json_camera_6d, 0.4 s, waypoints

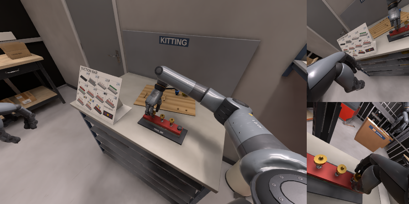R 6 60 661, 0 78 63, -70 45 -56, 29, tips 17 24 124, 26 70 125, 6 70 125, -13 40 67. L -404 92 340, 0 78 62, 0 62 -78, 32, tips 17 -22 124, 26 -71 124, 6 -71 124, -13 -40 67. Base. Head -17 38. Camera 1412, 0 -78 -62
{"right": {"position": [0.006, 0.060, 0.661], "rotation": [0.716, 0.439, -0.543, -0.698, 0.446, -0.560], "gripper": 0.029, "thumb": [0.017, 0.024, 0.124], "index": [0.026, 0.070, 0.125], "middle": [0.006, 0.070, 0.125], "ring": [-0.013, 0.040, 0.067]}, "left": {"position": [-0.404, 0.092, 0.340], "rotation": [1.000, -0.002, -0.001, 0.000, 0.624, -0.781], "gripper": 0.032, "thumb": [0.017, -0.022, 0.124], "index": [0.026, -0.071, 0.124], "middle": [0.006, -0.071, 0.124], "ring": [-0.013, -0.040, 0.067]}, "base": [0.000, 0.000, 0.000], "head": [-0.294, 0.671]}

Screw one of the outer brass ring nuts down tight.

{"right": {"position": [0.005, 0.059, 0.660], "rotation": [0.862, 0.316, -0.397, -0.507, 0.539, -0.672], "gripper": 0.016, "thumb": [0.018, 0.035, 0.121], "index": [0.025, 0.063, 0.123], "middle": [0.006, 0.061, 0.123], "ring": [-0.013, 0.040, 0.066]}, "left": {"position": [-0.404, 0.092, 0.340], "rotation": [1.000, -0.003, -0.002, 0.000, 0.625, -0.781], "gripper": 0.032, "thumb": [0.017, -0.022, 0.124], "index": [0.026, -0.071, 0.124], "middle": [0.006, -0.071, 0.124], "ring": [-0.013, -0.040, 0.066]}, "base": [0.000, 0.000, 0.000], "head": [-0.295, 0.671]}
